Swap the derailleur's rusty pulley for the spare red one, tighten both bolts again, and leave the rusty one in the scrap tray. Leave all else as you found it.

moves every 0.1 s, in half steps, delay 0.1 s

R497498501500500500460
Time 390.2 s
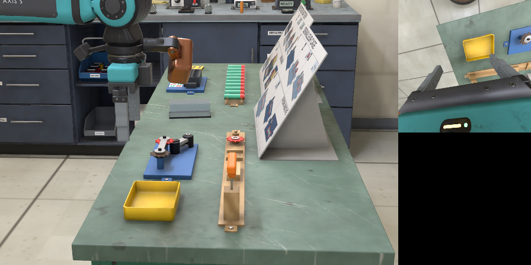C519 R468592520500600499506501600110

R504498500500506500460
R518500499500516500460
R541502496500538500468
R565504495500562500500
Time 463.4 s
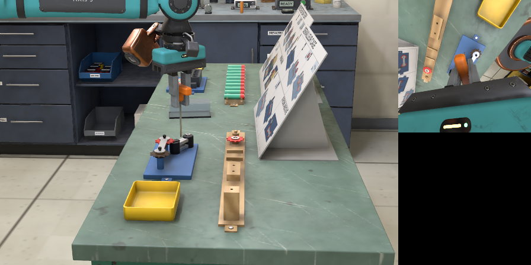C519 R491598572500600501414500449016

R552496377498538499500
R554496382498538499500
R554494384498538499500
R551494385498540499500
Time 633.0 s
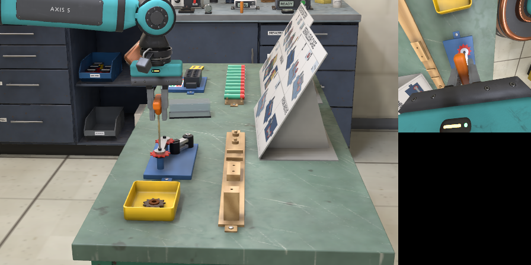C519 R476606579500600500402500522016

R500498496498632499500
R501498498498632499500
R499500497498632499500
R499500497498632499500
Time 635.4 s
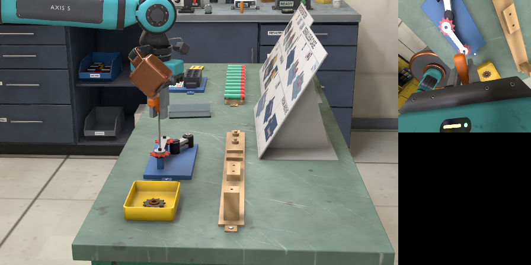C519 R477605577499600500596501472016

R500498500501376498500
R500498500500376500500
R500496500500374500500
R499496502500374500500
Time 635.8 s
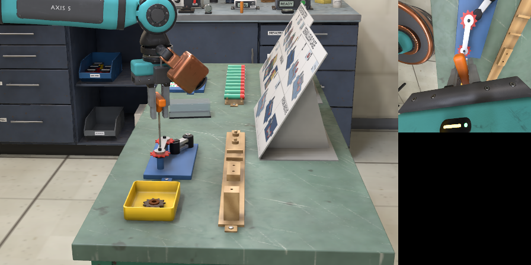C519 R477605578499600499588501548016

R497496501501374498500
R497498501500376500500
R496496498500376500500
R498498499500376500500
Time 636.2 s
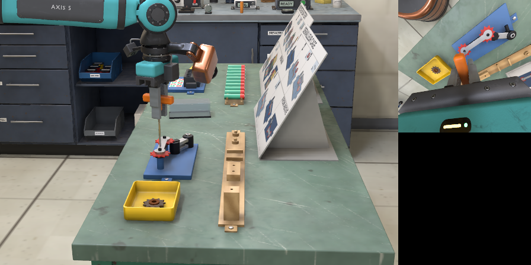C519 R477605578500600499527501596016

R497496501502374501500
R497498501502374501500
R498496499500376500500
R498498499500376500500
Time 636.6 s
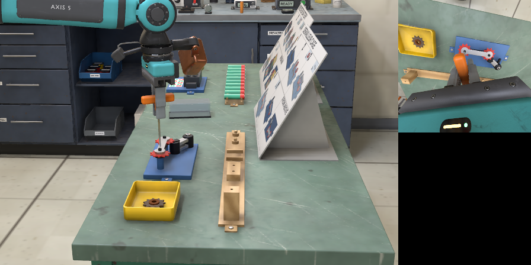C519 R477605579500600499450501587016

R496496500500376500500
R496498500499374502500
R496498500499374502500
R497500501499380502500
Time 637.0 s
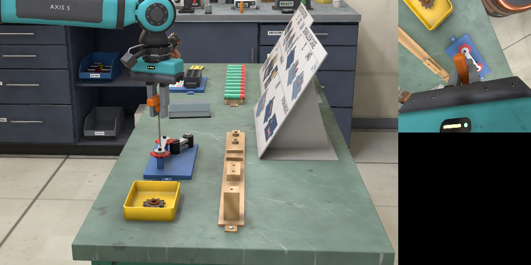C519 R476604579501600499403501526016

R498502499500406500500
R496504498500438500500
R497506497500470500500
R496508498
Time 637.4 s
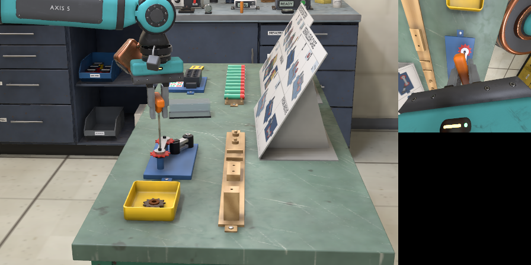C519 R476605579501600500404501472016

hold
hold
hold
R499500497499546502500
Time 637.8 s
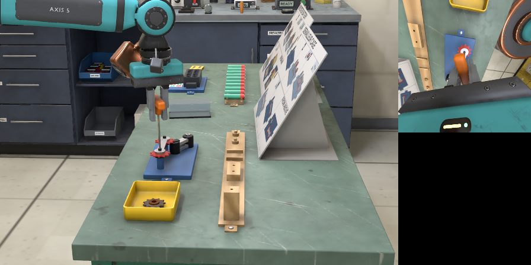C519 R476606579501600500405501469016

R501500498499590502500
R501502498500624500500
R499502497498630499500
R499502497499630497500
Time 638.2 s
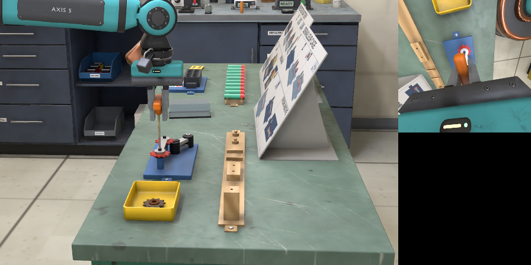C519 R476606579500600500403500523016

R500500496498630499500
R500500496498630499500
R499500497498630499500
R499500497498630499500
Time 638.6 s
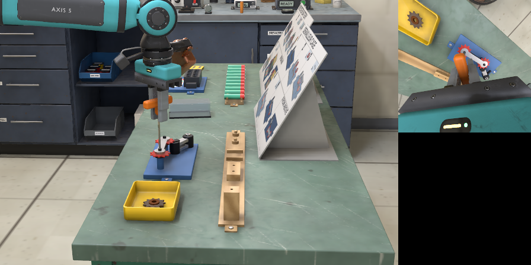C519 R477606579499600500450500587016

R499498497498630499500
R497498497498632499500
R497498497496630498500
R497498497496630498500
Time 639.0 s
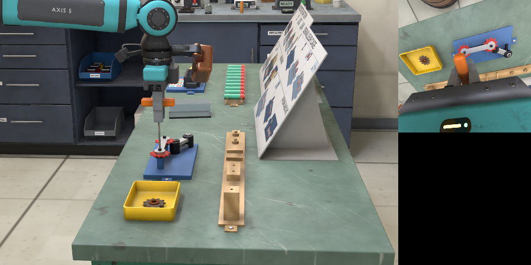C519 R477606578499600501530500596016

R499498497497628501500
R499498497498630499500
R498498499498630499500
R496498498496630498500
